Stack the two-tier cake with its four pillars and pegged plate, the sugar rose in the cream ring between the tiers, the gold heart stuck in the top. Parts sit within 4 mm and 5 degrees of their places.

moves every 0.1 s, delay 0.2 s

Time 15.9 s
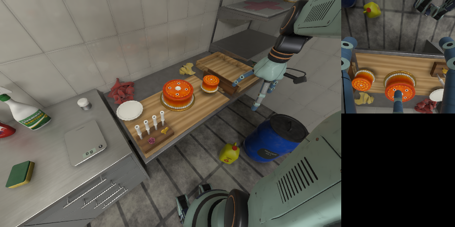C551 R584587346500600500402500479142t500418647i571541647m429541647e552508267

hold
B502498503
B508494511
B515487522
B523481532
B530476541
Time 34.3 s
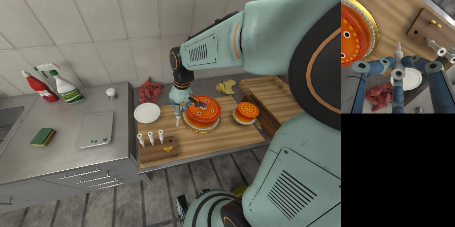C551 R510609345499600499402499478014t500486645i513507645m487507645e540509272

R527479539
R529482536
R532484536
R534488536
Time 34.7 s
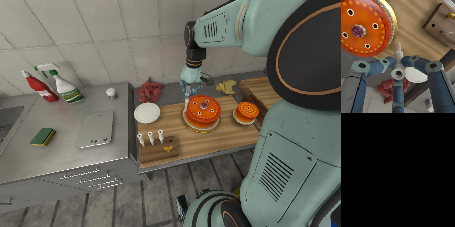C551 R522599362499600499402499478014t500486645i513507645m487507645e541512280

R536495534
R538502531
R539508529
R540513527
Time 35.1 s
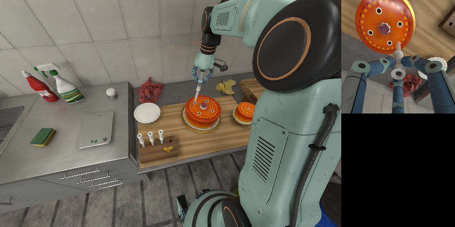C551 R537595377499600499402499478014t500486645i513507645m487507645e544517291

R536518523
R531521518
R521519511
R511514505
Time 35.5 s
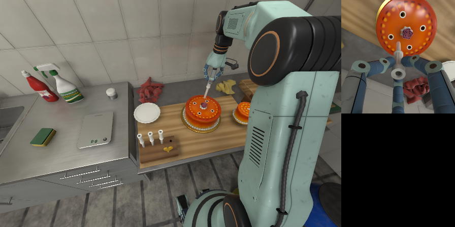C551 R553601388499600499402499478013t500486645i513507645m487507645e549524302

R504506501
Ri491496496m509496496
hold
hold
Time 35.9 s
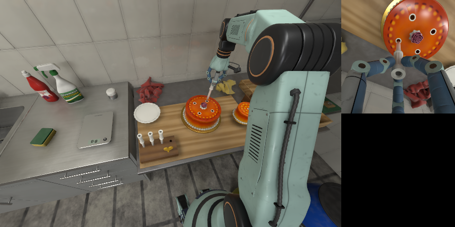C551 R558606390500600500402500478013t500486645i513507645m487507645e552527305

R500505500
R501510499
R500512499
R500513499
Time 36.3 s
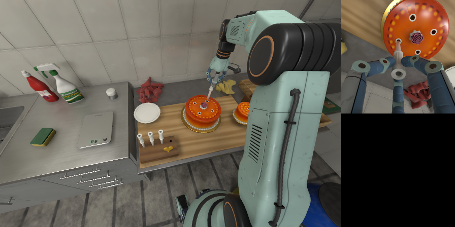C551 R558608390500600500402500478014t500486645i513507645m487508645e552527305

R500519499
R500526499
R500532499
R499533499
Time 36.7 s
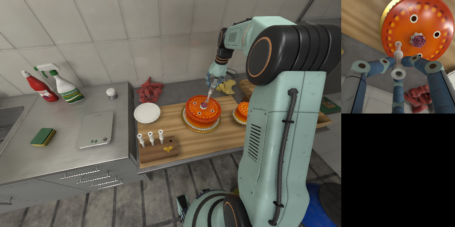C551 R558615390500600500402500478014t500486645i513507645m487508645e552528306

R499527499
R500520499
R500513500
R500508500
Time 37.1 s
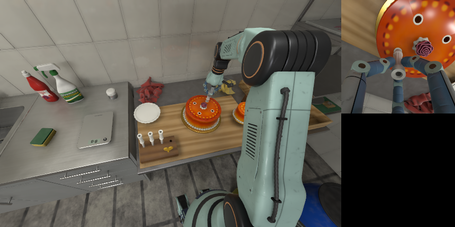C551 R558628389500600500402500478013t500486645i512507645m487507646e552531309

hold
R501501500
hold
hold
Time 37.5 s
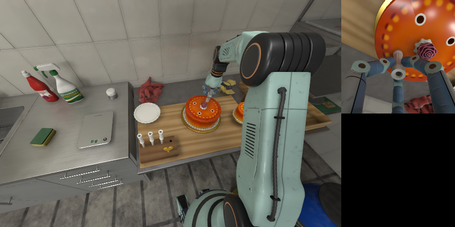C551 R558631390500600500402500478013t500486645i512508645m487507646e552532311

Rt500504498i494497497m507497497
Rt500501499i498499499m503499499
Rt500499500i501501500m499501500
Rt500497500i503502500m497502500
Rt500495500i504502500m496502500
Rt500491500i508504500m492505500
Rt500492501i507504501
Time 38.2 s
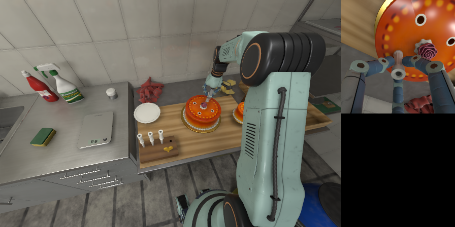C551 R558631390500600500402500478018t500483645i514509645m484509646e552532311

Rt500494501i506503501m495503501
R500499500
R500493500
R500486500
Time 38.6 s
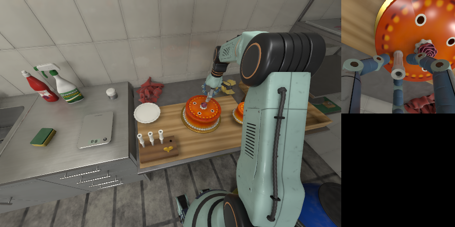C551 R558631390500600500402500478035t500475646i522513646m477513646e552532311

R497482497
R492480493
R482480483
R472483472
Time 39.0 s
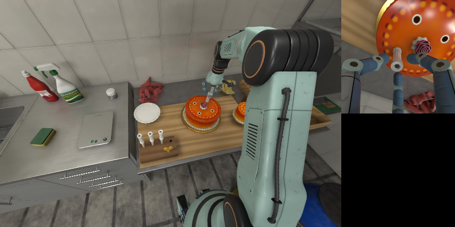C551 R557625389500600500402500478036t500474646i522513646m477513647e551531309

R465489465
R463495463
R461498463
R461498465
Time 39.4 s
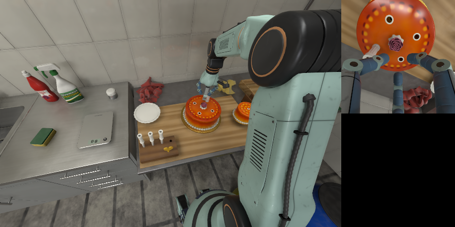C551 R545619376500600500402500478037t500474646i522513646m477513647e547522298

R459500464
R458503463
R459503464500501500500
R459503464
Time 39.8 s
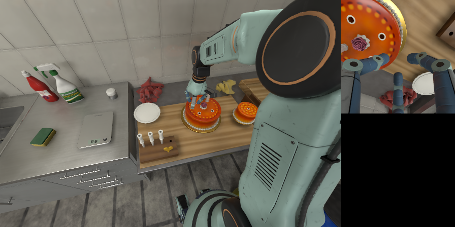C551 R527618360500600500402501478037t500474646i523513646m477513647e542515286

R461503465
R463502467
R461502465
R460502465
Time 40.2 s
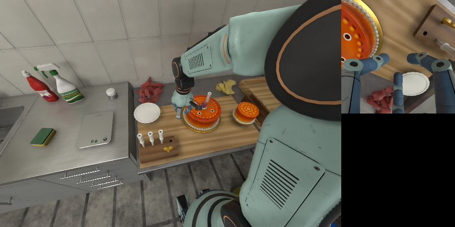C551 R509620344501600501402501479037t500474646i523513646m477513647e539511277

R461502468
R466504471
R477506479
R486507487
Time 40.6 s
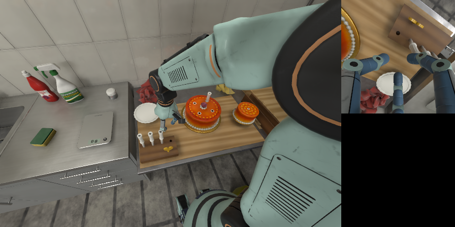C551 R493621330501600501402501479037t500474646i523513646m477513647e536510272

R494505495
hold
R500500500
hold
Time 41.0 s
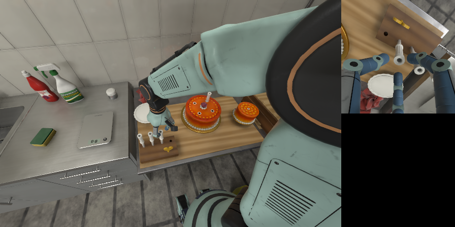C551 R487623324501600501402501479037t500474646i523513646m477513647e534510271

R500501500
R501505500
R501511500
R501517500
R501520500
